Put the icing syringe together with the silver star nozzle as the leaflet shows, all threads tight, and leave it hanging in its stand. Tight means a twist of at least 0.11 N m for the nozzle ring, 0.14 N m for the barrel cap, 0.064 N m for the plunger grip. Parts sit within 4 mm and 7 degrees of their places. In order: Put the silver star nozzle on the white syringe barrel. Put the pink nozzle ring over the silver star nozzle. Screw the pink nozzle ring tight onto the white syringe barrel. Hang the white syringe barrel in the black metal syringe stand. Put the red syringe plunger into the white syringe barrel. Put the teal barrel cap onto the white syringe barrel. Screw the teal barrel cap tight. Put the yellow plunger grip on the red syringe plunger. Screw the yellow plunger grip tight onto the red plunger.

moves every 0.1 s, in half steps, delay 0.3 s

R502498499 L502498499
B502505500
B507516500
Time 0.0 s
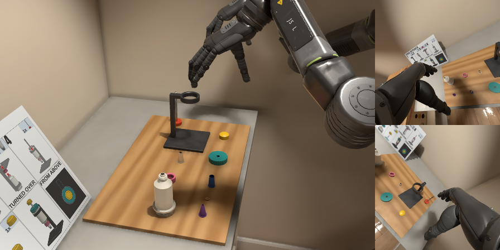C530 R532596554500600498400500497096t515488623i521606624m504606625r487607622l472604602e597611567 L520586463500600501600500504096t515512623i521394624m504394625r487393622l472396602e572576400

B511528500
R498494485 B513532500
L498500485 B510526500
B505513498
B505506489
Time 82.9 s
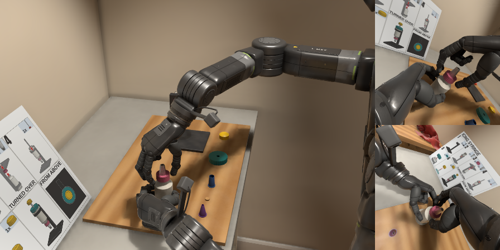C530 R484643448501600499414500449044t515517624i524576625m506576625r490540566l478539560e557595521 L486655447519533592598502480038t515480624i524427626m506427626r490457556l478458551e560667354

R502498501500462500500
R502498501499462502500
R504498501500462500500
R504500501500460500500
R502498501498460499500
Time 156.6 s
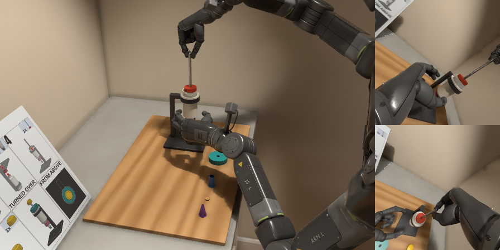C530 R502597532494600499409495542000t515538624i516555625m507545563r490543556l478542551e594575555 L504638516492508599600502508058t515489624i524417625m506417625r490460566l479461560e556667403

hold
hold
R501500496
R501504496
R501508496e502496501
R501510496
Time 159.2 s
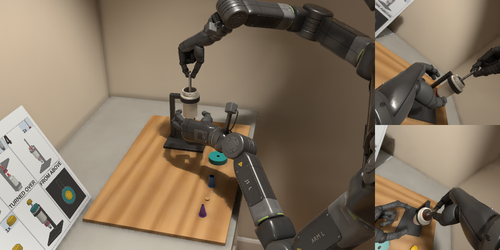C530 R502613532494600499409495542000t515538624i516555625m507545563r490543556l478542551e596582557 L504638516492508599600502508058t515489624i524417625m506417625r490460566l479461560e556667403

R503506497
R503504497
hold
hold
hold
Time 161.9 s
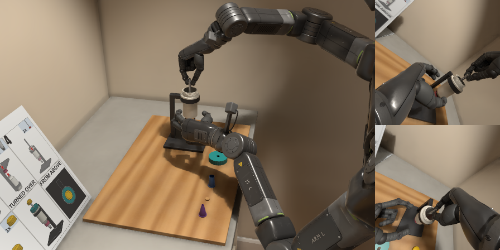C530 R501618532494600499409495542000t515538624i516555626m507545563r490543556l478542551e596584558 L504638516492508599600502508058t515489624i524417625m506417625r490460566l479461560e556667403

Rt500498500i500501500
Rt500498500i500502500
Rt500498500i500503500
Rt500492500i499509499m500499504r500499504l500499502
Rt500488500i499512499l501498505
Rt500490500i499510500m500499508r500498507l500499504
Rm500500505
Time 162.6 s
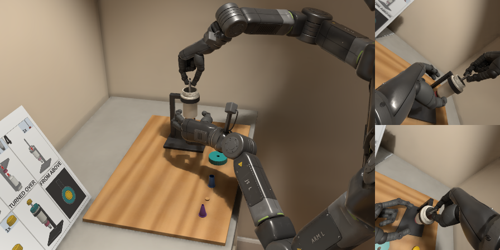C530 R501618531494600499409495542002t515535624i516558626m507545563r490543556l478541551e596584558 L504638516492508599600502508058t515489624i524417625m506417625r490460566l479461560e556667403

Rm500501504r500501503l500500502
Rm500500502r500500502
Rm500500502r500500502
R501496498m499500502l501500502
Rm499500502
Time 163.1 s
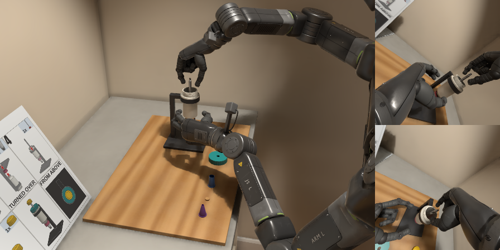C530 R501618531494600499409495542018t515524624i515570626m507544571r490541564l478540557e596584558 L504638516492508599600502508058t515489624i524417625m506417625r490460566l479461560e556667403

R501496498r500499501
Rl500500501
Rm500500501
Rl500499501
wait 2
R503490497 L499498489
R504480495 L498498480e483498480
R504468493500498500500 L495496474e470496468
R507462490500496500500 L493496467e473498465
R513456485500492500500 L491498462
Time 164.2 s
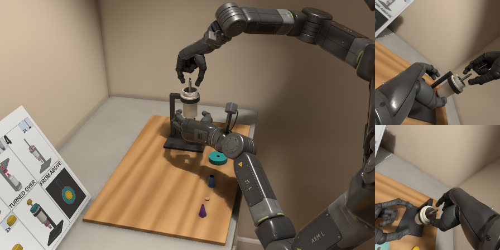C530 R502617532494600499409495542018t515524624i515570626m506543574r490540566l478539560e596583558 L504638515492508599600502508058t515489624i524417625m506417625r490460566l479461560e555667401

R518456481500488500500e512478502 L491498460
R524460476501484498500 L491498460
R530468471501482498500 L489498459
R531478468501480498500 L489498461
R531482466501478498500 L489498461
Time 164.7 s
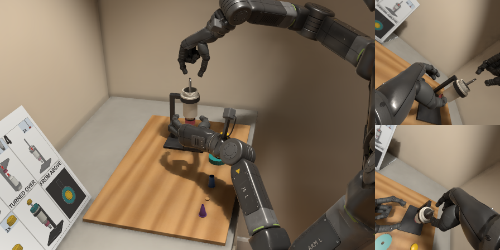C530 R504608528494600498407495536018t515524624i515570626m506543574r490540566l478539560e598579558 L502638507492508599600502508058t515489624i524417625m506417625r490460566l479461560e551667392

R531486466501478498500 L491500460e491498462
R531492468501480498500 L493498460
R531496468501480498500 L493498460
R531498468501480498500 L493498460e505502468
R531502468501478498500 L491498460
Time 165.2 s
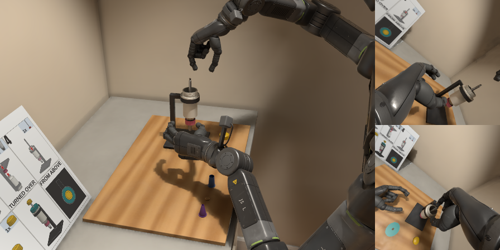C530 R512603521496600498402496518018t515524624i515570626m506543574r490540566l478539560e602578559 L499638497492508599600502508058t515489624i524417625m506417625r490460566l479461560e549667382

R528506469501478496500 L491498460
R524512470499478496500 L491498460
R520520468499480498500 L489498459
R517528472500480500500 L491498460
R514536475500482500500 L493498460
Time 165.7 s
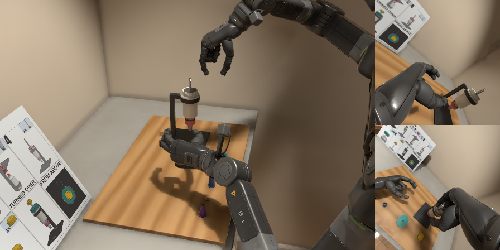C530 R520604513498600499400498499018t515524624i515570626m506543574r490540566l478539560e605580560 L497638487492508599600502508058t515489624i524417625m506417625r490460566l479461560e549667373

R508542480500484500500 L495500463e496490463
R503544484500488500500 L497498470e495490467
R500546487501492498500 L498498479
R500546492500494500500e505516504 L498496485
R500548492500494500500e505516504
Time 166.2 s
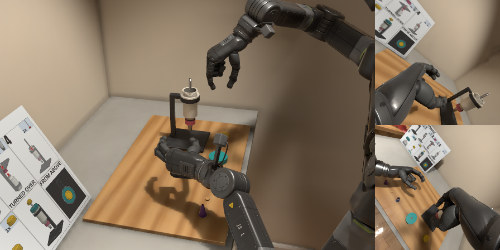C530 R523613507499600498401499483018t515524624i515570626m506543574r490540566l478539560e606585561 L494638477492508599600502508058t515489624i524417625m506417625r490460566l479461560e549664363

R502548492500494500500
R500548492 L501498498
R500550494500496500500
R500548494
R502548494
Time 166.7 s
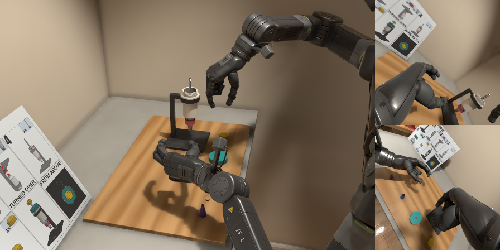C530 R523626505500600498403500477018t515524624i515570626m506543574r490540566l478539560e606590562 L494638475492508599600502508058t515489624i524417625m506417625r490460566l479461560e549664362

R502548499499498502500
R502548499
R501546498
R501548496e497514497
R501548498
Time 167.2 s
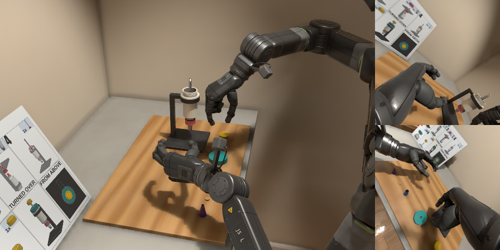C530 R523640504500600498403499475018t515524624i515570626m506543574r490540566l478539560e607596562 L494638475492508599600502508058t515489624i524417625m506417625r490460566l479461560e549664362

R501544498500498500500
R501542498
R501536498
R500526500
R500516500
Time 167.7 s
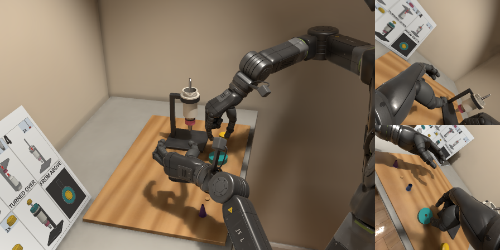C530 R523652504500600498403499474018t515524624i515570626m506543574r490540566l478539560e607601562 L494638475492508599600502508058t515489624i524417625m506417625r490460566l479461560e549664362

hold
hold
hold
hold
hold
